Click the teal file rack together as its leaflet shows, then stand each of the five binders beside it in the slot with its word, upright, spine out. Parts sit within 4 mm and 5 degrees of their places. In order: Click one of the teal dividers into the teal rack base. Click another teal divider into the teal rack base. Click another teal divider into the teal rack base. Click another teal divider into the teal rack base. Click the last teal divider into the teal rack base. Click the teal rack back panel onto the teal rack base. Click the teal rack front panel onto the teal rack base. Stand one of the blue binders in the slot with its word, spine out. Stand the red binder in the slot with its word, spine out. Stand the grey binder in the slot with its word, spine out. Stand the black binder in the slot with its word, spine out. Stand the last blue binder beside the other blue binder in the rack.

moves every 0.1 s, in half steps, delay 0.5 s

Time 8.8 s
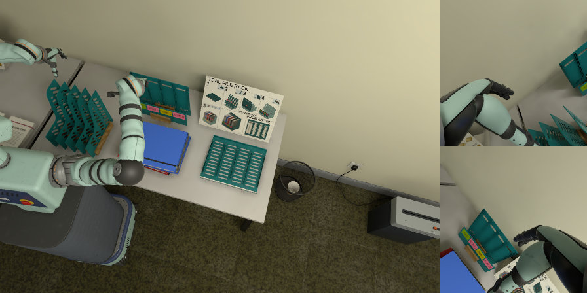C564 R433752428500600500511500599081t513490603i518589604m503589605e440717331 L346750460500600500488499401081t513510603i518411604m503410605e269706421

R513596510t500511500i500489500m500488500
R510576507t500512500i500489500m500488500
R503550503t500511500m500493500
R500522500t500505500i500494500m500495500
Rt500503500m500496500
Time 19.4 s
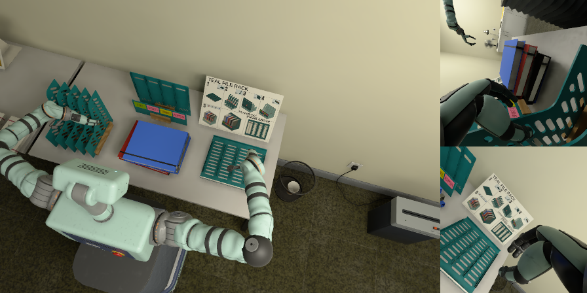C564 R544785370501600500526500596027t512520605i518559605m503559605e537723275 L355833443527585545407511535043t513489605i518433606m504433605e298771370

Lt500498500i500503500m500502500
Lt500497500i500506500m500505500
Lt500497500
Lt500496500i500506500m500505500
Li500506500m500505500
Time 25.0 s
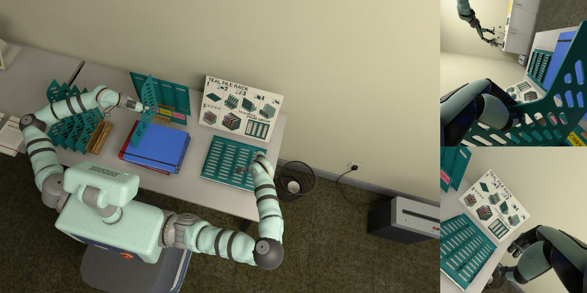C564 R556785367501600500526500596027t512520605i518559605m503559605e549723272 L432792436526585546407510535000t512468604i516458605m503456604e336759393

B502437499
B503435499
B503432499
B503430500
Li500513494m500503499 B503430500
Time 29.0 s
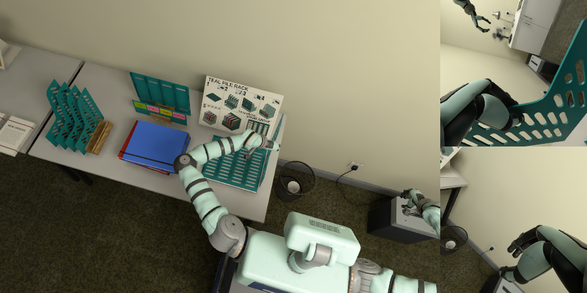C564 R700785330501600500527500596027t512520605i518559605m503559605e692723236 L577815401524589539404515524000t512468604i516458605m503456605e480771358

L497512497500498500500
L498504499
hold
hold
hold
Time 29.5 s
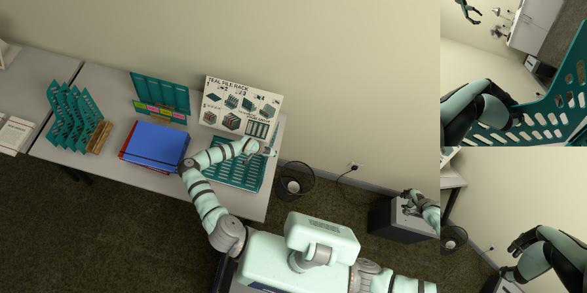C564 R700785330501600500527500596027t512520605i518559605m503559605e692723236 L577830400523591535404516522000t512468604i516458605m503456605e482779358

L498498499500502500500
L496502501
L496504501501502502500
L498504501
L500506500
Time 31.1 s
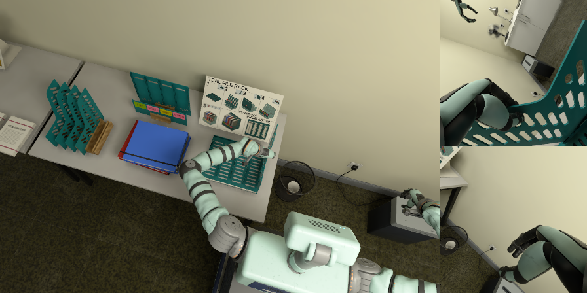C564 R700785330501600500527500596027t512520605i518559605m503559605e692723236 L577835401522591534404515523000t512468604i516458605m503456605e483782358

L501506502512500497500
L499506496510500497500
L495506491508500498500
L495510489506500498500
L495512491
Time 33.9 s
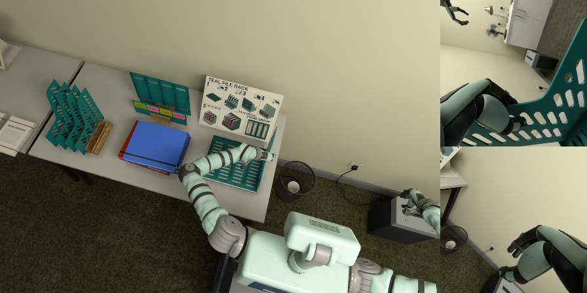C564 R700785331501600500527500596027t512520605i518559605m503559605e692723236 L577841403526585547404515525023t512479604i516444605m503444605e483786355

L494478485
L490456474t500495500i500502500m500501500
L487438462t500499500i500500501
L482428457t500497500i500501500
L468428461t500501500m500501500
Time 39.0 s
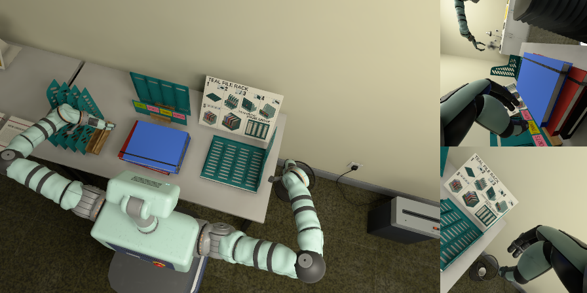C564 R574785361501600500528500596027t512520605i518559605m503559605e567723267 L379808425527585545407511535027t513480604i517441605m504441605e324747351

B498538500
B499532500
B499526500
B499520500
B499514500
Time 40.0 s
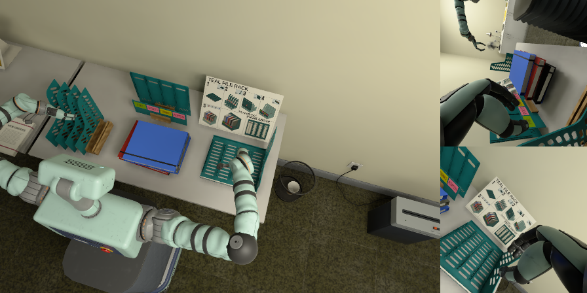C564 R533785371501600500528500596027t512520605i518559605m503559605e526723277 L338808435527585545407511535027t513480604i517441605m504441605e283747361

L507556525500498500500
L510578535
L512586542
L517584545t500498500i500501500m500502500
L516570539t500497500i500504500m500504500
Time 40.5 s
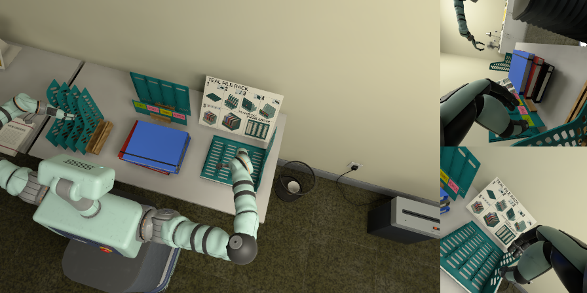C564 R534785371500600500528500596027t512520605i518559605m503559605e526723277 L339811437526585545407510535027t513480604i517441605m504441605e282751363

L511552530
L508534521t500496500i500502500m500501500
L503520512t500499500m500501500
L501508504t500496499i500502499m500502499
Lt501490497i500507498m500504499
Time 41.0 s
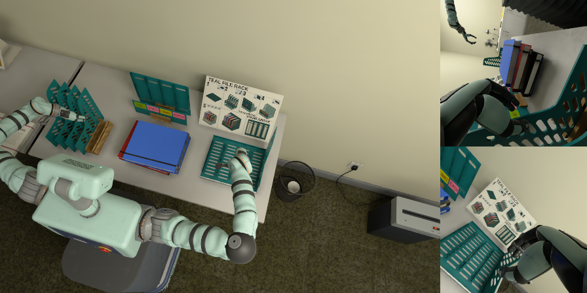C564 R533785371501600500528500596027t512520605i518559605m503559605e526723277 L342834448527585545407511535024t513479604i517442605m504443605e288773374

Lt500499500i501500500m499500500
Lt500496499i500502500m500501500
Lt501492498i500504499m500503499
Lt501486495i499509497m500505498
Lt499502502i500500501m500503501
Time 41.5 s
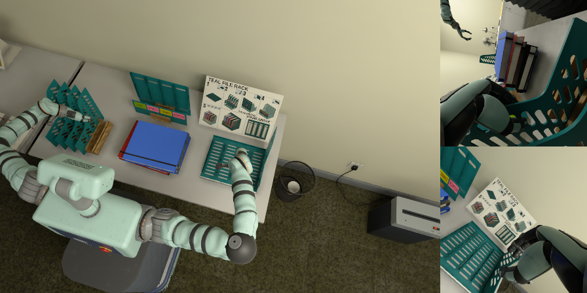C564 R533785371501600500528500596027t512520605i518559605m503559605e526723277 L344840452526585545407511534014t513473603i517447604m504446604e291778377

Lt499510503i500493502
Lm500502502
L499496498m500504500
L499490498m500505500
L500480500m500505500
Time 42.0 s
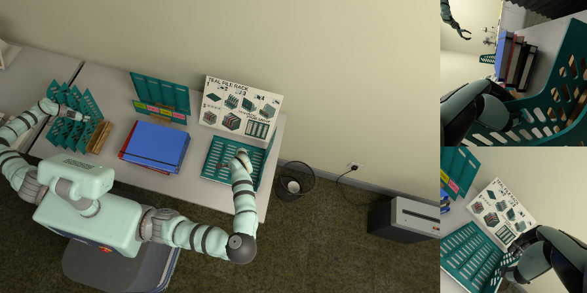C564 R533785371501600500528500596027t512520605i518559605m503559605e526723277 L344840452526585545407510534001t514464601i517451603m503450604e291778377

L502462499i500499500m500505500
L504442499t501493498i500504499m500501498
L509422495t500498500i500501500m500502499
L514408492t500497500i500503500m500501500
L517400495t499501501i500502501m500499501
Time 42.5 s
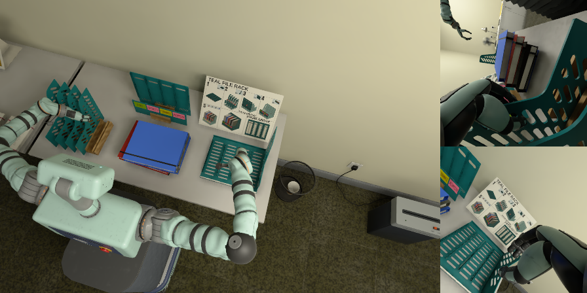C564 R533785371501600500528500596027t512520605i518559605m503559605e526723277 L344838452526585545407510534012t513474604i517445605m503455605e290777377

L520400498t500503500i500503500m500498500
L533410499i500504500
L547424497t500502500i500505500m500499500
L567448495
L585468492i500505500
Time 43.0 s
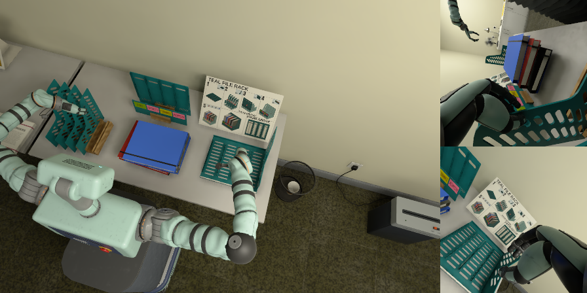C564 R533785371501600500528500596027t512520605i518559605m503559605e526723277 L347817451526585546406510534007t513472604i517447605m503457605e288765376

L595478491i500505500
L599482488502502499500i500505500
L602482485t500492498i500504498m500502499
L603482482499502498500t500498500i500502499m500502500
L603482482t500496500m500503500
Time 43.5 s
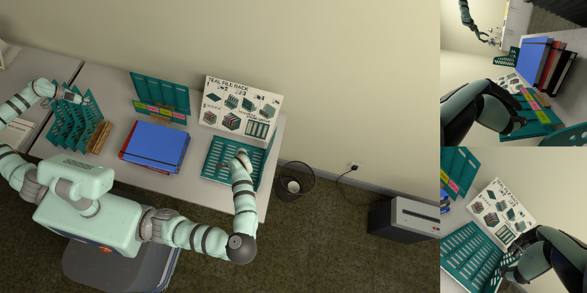C564 R533785371501600500528500596027t512520605i518559605m503559605e526723277 L362799451526585545406510534008t513474604i517453605m503455605e291760380

L601482483t500498501
L597482482502502499500t500497501i500500501
L587484483t500496500
L561488488t500495500
L537492491i500502499
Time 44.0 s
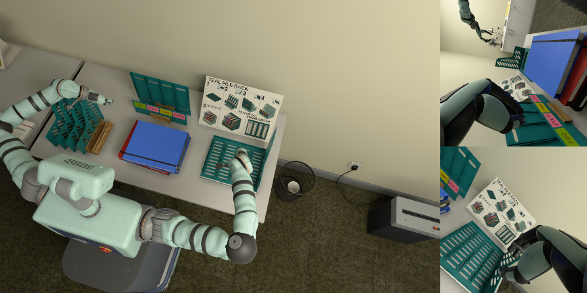C564 R534785371501600500528500596027t512520605i518559605m503559605e526723277 L388796447526586545407510535001t513471604i517458604m503457605e299762389

L517494493t501491497i500507497m500503499
Lt502485494i499511496m500505498
L497498497t502482491i498513494m501506497
Lt502483492i498513494
hold
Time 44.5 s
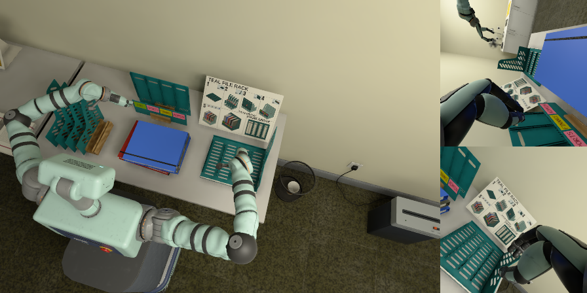C564 R534785371500600500528500596027t512520605i518559605m503559605e525723277 L411792444526585545407510536000t513467605i517457606m503458605e314762401

Lt502486494i496510496m500504498
L498498499
hold
Lt502488495i496507497m500504498
Lt502490495i496505497m500503498
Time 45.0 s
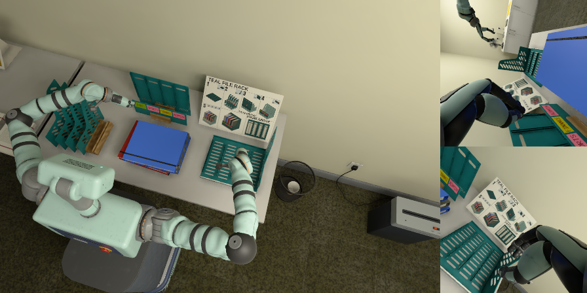C564 R534785371501600500528500596027t512520605i518559605m503559605e525723277 L412792444527585545407510536000t512462603i519460605m505460604e315762401

Lt502490496
L498496499i496507497
Lt502489495i497508496
L486500496t502495497i499504498m500500499
L469504492t502509501i501492501m499490501
L447508490t502521502i500483501m499479502
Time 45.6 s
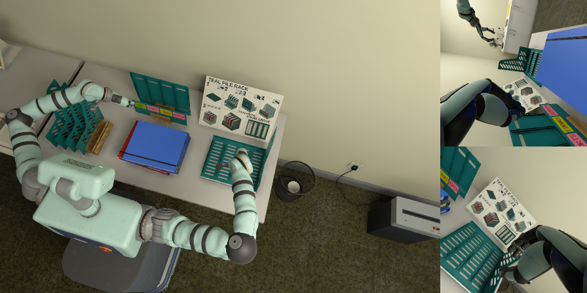C564 R534785371501600500528500596027t512520605i518559605m503559605e525723277 L412792444527585545407510536000t512460602i519461604m504459605e315762401

L426512488t501523502i500481500m500484500
L410514485i500485499m500488499
L403516482m500495499
L397520484499502502500i500497500
L394524487
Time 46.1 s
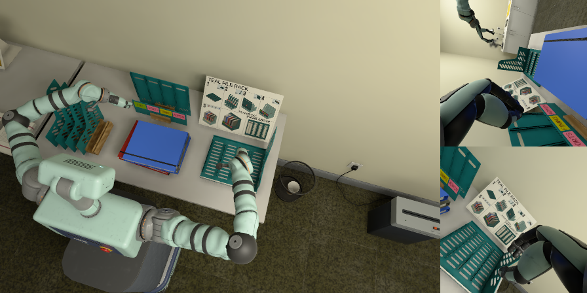C564 R534785371500600500528500596027t512520605i518559605m503559605e525723277 L407793443527585545407510536000t512463602i518456605m504454605e312762399

L396524487
L399522482
L396520478
L392516479
L399514482
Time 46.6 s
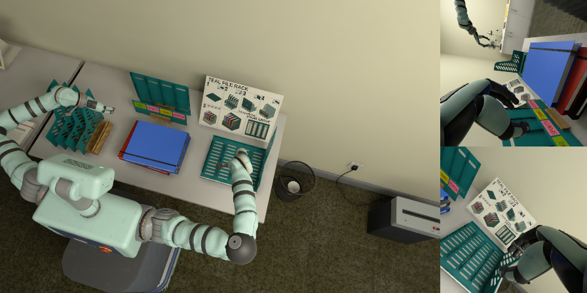C564 R533785371500600500528500596027t512520605i518559605m503559605e525723277 L382799439527585545407509537033t512484604i518438605m503438605e295761385

L408512485501502502500
L430510487
L453506489
L473502493
hold
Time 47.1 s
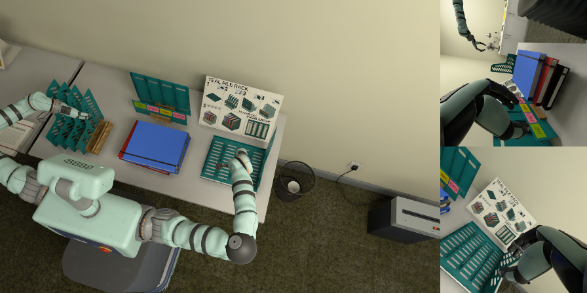C564 R533785371501600500528500596027t512520605i518559605m503559605e526723277 L350805434527585545407510537034t512484604i518438605m503438605e283749365

hold
hold
hold
hold
hold
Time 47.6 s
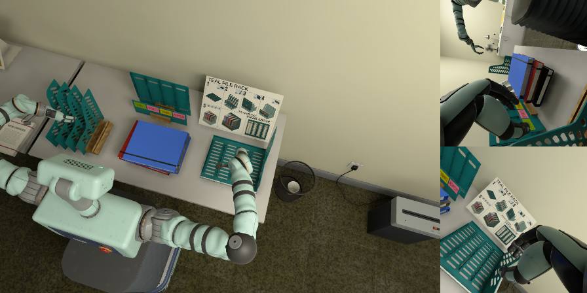C564 R533785371501600500528500596027t512520605i518559605m503559605e526723277 L339807432527585545408509538034t512484604i518438605m503438605e283743361

hold
L504512505
L507532517t501495500i500503500m500502500
L508556535t500498500i500502500
L510578549t501495500i500503500
L516586554t500500501i499500500e520588548
L517582551t500499500i500502500m500502500
L514570542t500499500m500501500
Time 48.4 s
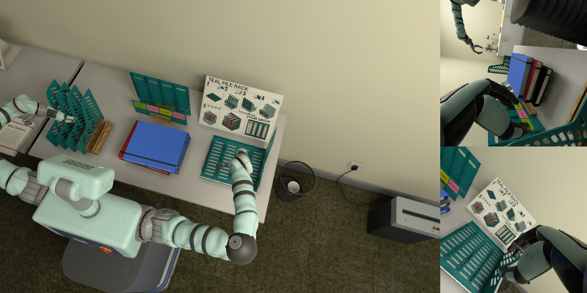C564 R534785371501600500528500596027t512520605i518559605m503559605e526723277 L340811434526585545408509538033t513483604i518438605m503438605e282749363

L508556529t500492498i500506499m500503499
L505538517t500499500i500501500m500500501
L503520510t500493499i500504499m500502500
L501508504t500502501i500499501
Lt500497500i500502500
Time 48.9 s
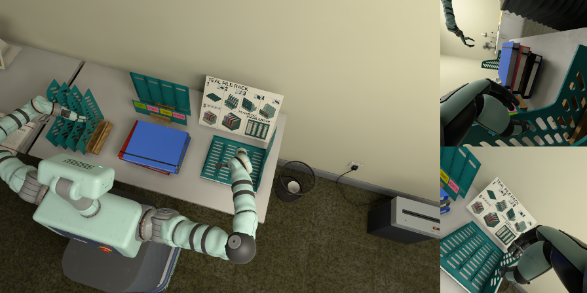C564 R533785371501600500528500596027t512520605i518559605m503559605e525723277 L343833448527586544408509538027t513480604i518442605m503441605e288772375

Lt500503501i500498501
Lt500499500i500502500m500502500
Lt500497500i500504500m500504500
Lt500496500i500505500m500504500
Lt500496500i500505500m500504500
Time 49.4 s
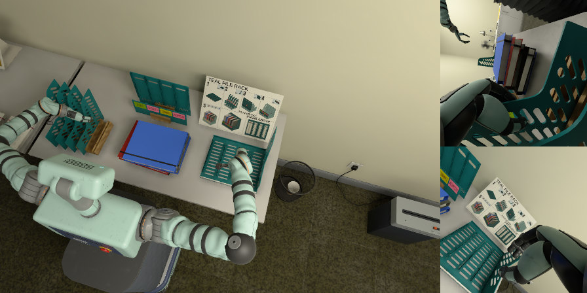C564 R533785371501600500528500596027t512520605i518559605m503559605e525723277 L344839451526585545408509538019t513476604i518445605m503443605e291777378

Lt500496500i500505500m500504500
Lt500496500i500505500m500504500
Lt500496500i500505500m500504500
Lt500496500i500506500m500504500
Lt500496500m500504500
Lt500501500i500502499m500505500
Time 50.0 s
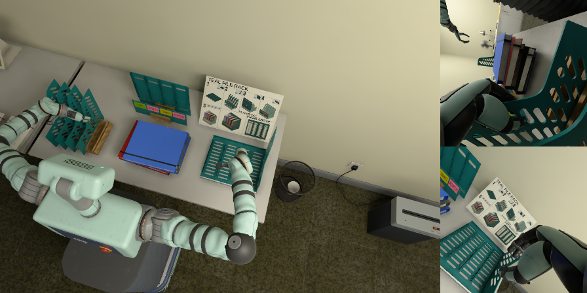C564 R533785371501600500528500596027t512520605i518559605m503559605e525723277 L344839451526585545408509538010t513472604i518451605m503448605e291777378

Lm500505500
Lt500495498i499505498m500500499
Lt501485495i499508497m500501498
Lt502478492i499511496m500502498
Lt502477491i499511495m500503498
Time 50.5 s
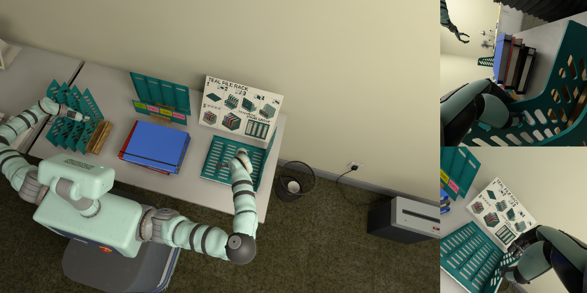C564 R533785371501600500528500596027t512520605i518559605m503559605e525723277 L344839451526585545408509538001t513469605i518456606m503455605e291777378

L499496498
L499490498t502480492i498514494
L501482498500498500500t502481492m501504498
L501470496499498498500
L501456496499498498500
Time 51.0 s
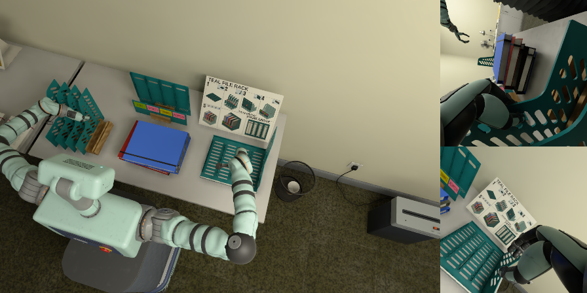C564 R533785371501600500528500596027t512520605i518559605m503559605e525723277 L344839451526585545408509537000t513467604i518457606m503457604e291777378

L507436494
L511416495499498498500
L511402495
L511396495
L524404495
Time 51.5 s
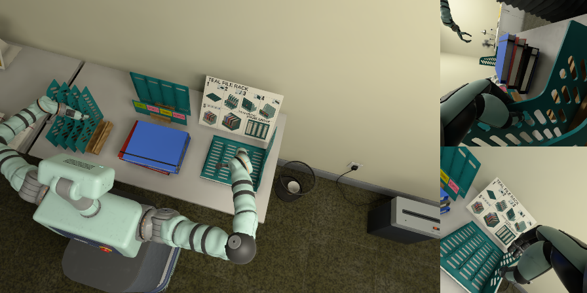C564 R533785371501600500528500596027t512520605i518559605m503559605e525723277 L344834451526585545407509536000t513467604i516457606m504456604e289773377

L540416495
L560438491
L578460488
L592474488502502499500
L599480490
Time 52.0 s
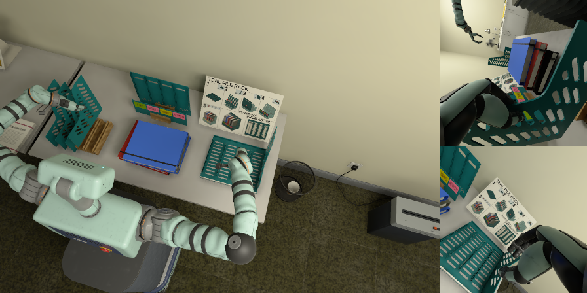C564 R533785371501600500528500596027t512520605i518559605m503559605e525723277 L349809450526585545407510535000t512467604i516457606m504456604e287760375

L603482489
L602482487
L606482486
L608484485m500505497
L602484485
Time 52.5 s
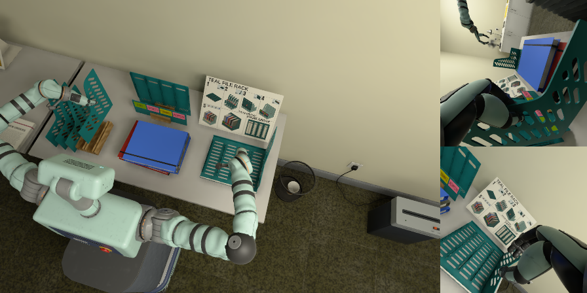C564 R533785371501600500528500596027t512520605i518559605m503559605e525723277 L371798448526585545407509536000t512467604i516457606m504456604e292759382

L589486484
L565486487
L541488492
L517492495499502498500
L501496498
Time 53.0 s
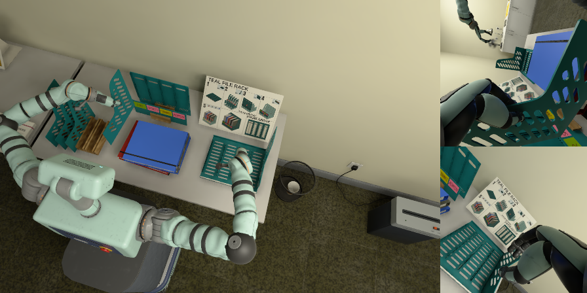C564 R534785371501600500528500596027t512520605i518559605m503559605e525723277 L400794445526585545407509536000t512467604i516457606m504456604e306761396

hold
hold
hold
hold
B500499500
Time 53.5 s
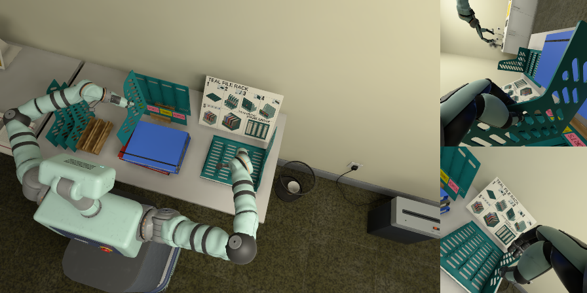C564 R534785371501600500528500596027t512520605i518559605m503559605e525723277 L411793443527585545407510537000t512467604i516457606m504456604e313761400

B500494500
B501486500
B501479501
L511496495 B501472501
B502465501
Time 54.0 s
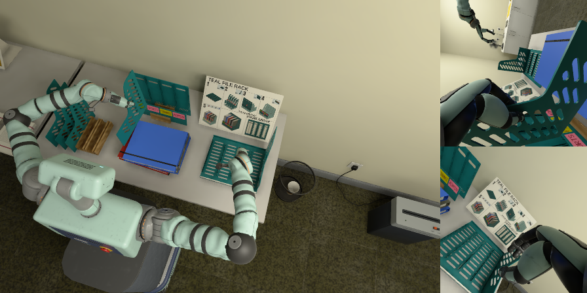C564 R534785371501600500528500596027t512520605i518559605m503559605e525723277 L411793443527585545408510537000t512467604i516457606m504456604e314761400

B502459501
B502453501
B503448501
B503444501
B503440501
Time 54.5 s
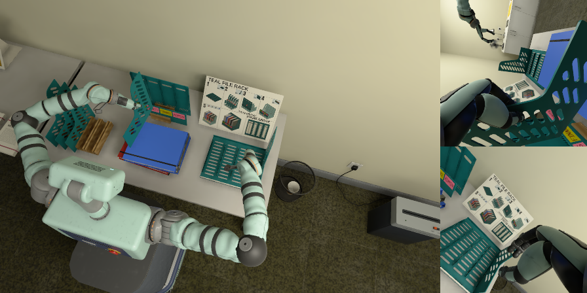C564 R546785368501600500528500596027t512520605i518559605m503559605e538723274 L423793440527585545407510536000t512467604i516457606m504456604e326761397

B504436502
B504433502
B503431502
B503430501
B504430501
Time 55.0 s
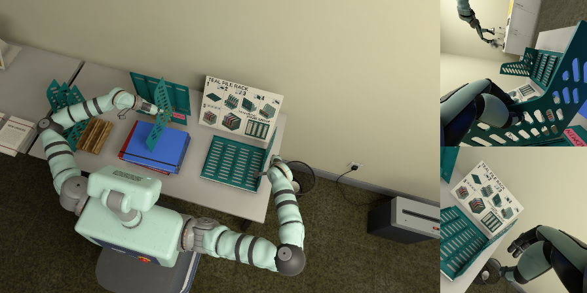C564 R574785362501600500527500596027t512520605i518559605m503559605e567723268 L451793433527585545407510536000t512467604i516457606m504456604e354761390

B504430502
B503431502
B503433501
B504436501
B504439502
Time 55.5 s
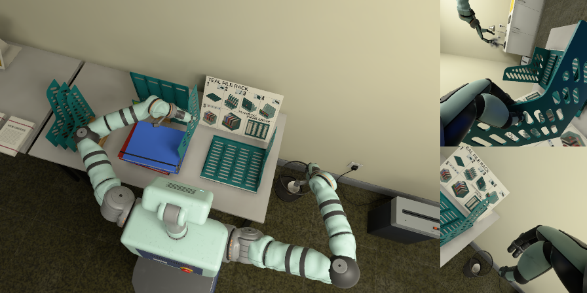C564 R612785354501600500526500596027t512520605i518559605m503559605e605723260 L488793424527585545407510535000t512467604i516457606m504456604e391761381

B503443502
B502448501
B502453501
B502459501
B502465501
